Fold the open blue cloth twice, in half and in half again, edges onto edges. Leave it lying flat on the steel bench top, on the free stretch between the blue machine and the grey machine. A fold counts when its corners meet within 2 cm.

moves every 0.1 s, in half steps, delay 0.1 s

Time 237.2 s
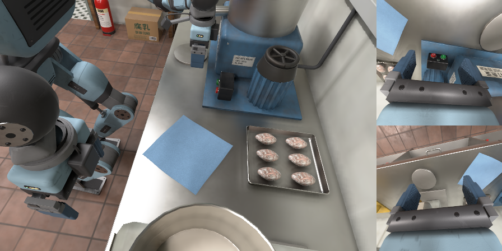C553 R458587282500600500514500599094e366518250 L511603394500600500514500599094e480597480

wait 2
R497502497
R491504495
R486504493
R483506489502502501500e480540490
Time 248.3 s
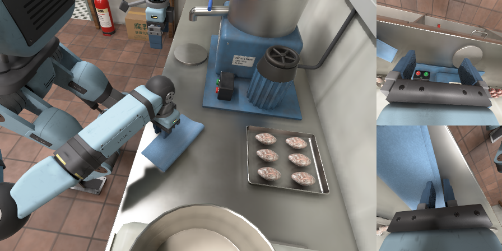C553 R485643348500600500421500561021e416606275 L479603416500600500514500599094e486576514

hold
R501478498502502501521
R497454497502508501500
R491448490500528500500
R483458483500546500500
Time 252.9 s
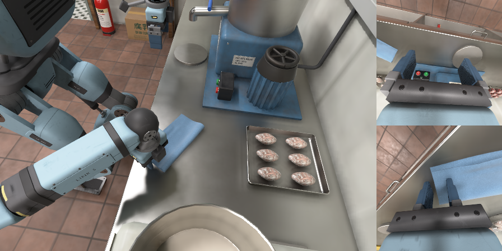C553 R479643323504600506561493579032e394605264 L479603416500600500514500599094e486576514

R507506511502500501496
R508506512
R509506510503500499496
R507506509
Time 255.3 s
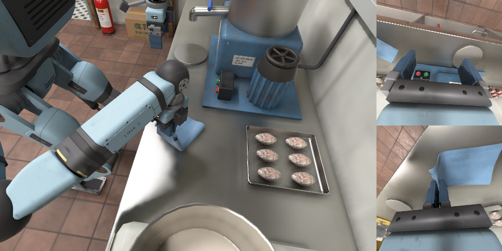C553 R491626339490599487561516578005e422597273 L479603416500600500514500599094e486576514

R544518555479500516500e590446555
R534528545482500513500e571456550
R526526533488500510500e553464541
R519520522492500505500e537472531
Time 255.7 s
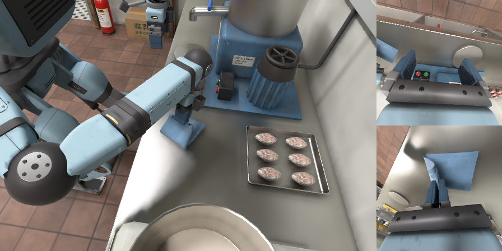C553 R499630350478594473557535574005e442585285 L479603416500600500514500599094e486576514

R510510512e520484516
hold
hold
hold
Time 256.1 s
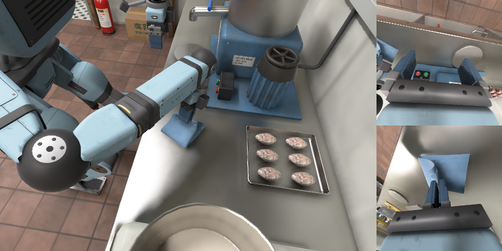C553 R501632352477593470557538573005e447581290 L479603416500600500514500599094e486576514

R502510505499500502500e506496507
R507520511e512494513
R511528517e515490516
R514532520e519488522
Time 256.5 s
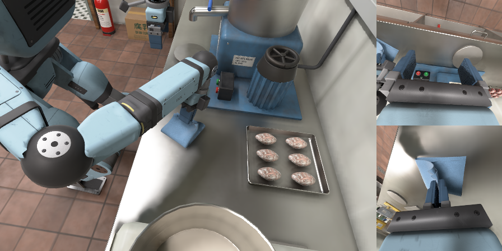C553 R502635354476592470557538573005e449581291 L479603416500600500514500599094e486576514

R512528519e518484520
R509522516503498499515e512490513
R505510508505498498500e502496501
R501500503508500495525
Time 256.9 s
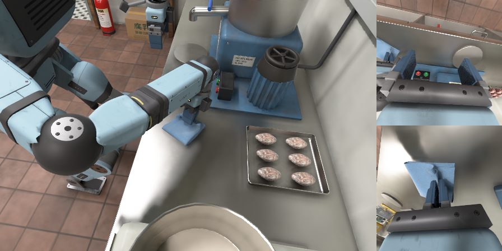C553 R504640358477593471556537574007e452578295 L479603416500600500514500599094e486576514

R500496500512500490500
R497496501518500485500
R489500507524500481500
R481504516527500480500
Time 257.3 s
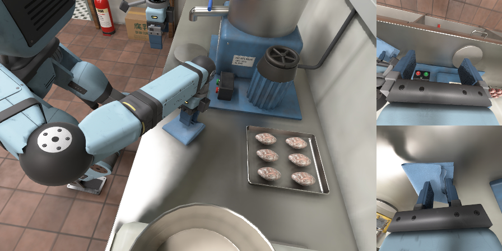C553 R504640358485597482559523577030e449579291 L479603416500600500514500599094e486576514

R489506528527500480500
R504506534523500483500
R514506531512500490500
R517506523
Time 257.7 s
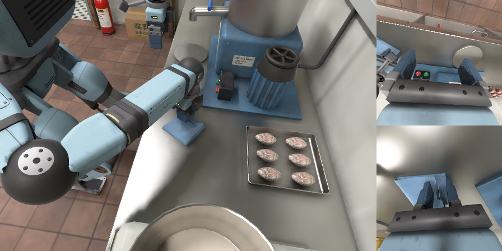C553 R503641364499600499561501580030e443582285 L479603416500600500514500599094e486576514

R513508518
R507512511
R503514503
R502514501
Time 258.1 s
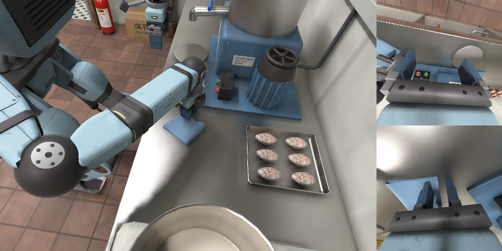C553 R505643367499600500561501580030e445584288 L479603416500600500514500599094e486576514

R500514500
hold
hold
R500486500503502499500e500486494
R495456496503502499520
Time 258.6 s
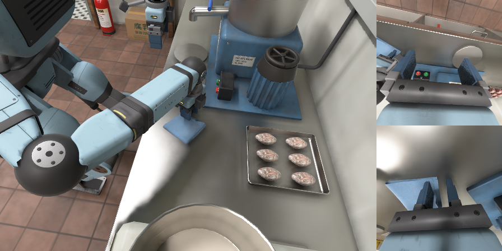C553 R506643368499600499561501580030e446584289 L479603416500600500514500599094e486576514

R478428490
R459416483
R445420477
R439428475
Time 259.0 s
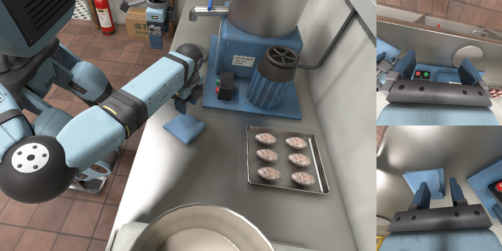C553 R501629365500600500561500579050e443578283 L479603416500600500514500599094e486576514

R441438476e467468456
R446448478e471472463
R458458482e476478472
R471470487
